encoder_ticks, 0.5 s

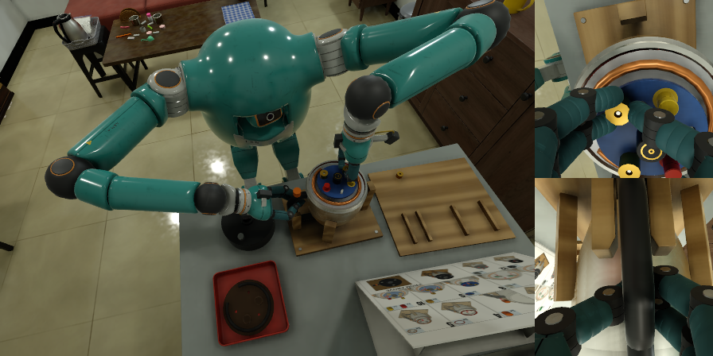R joints 110 69 -85 123 115 -22 -120, 430 37 131, 1 84 -54, -100 1 0, 0, tips 0 4 142, 12 10 147, -12 5 145. L joints 140 75 -88 118 -60 91 58, 408 166 217, -6 1 -100, 97 -22 -6, 4, tips 0 10 144, 12 -9 145, -12 -12 147. Torso joints 375. Base. Camera 745 -34 784, -54 1 -84, 19 97 -11
3298,2837,1076,3449,3352,1801,687,0,0,4,142,12,10,147,-12,5,145,3643,2904,1047,3387,1367,3083,2706,4,0,10,144,12,-9,145,-12,-12,147,375,0,0,2048

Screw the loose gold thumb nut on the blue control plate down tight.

3289,2845,1085,3449,3363,1794,672,0,0,12,138,12,5,145,-12,-5,140,3643,2904,1048,3386,1367,3085,2698,10,0,14,144,12,-13,146,-12,-16,147,375,0,0,2048
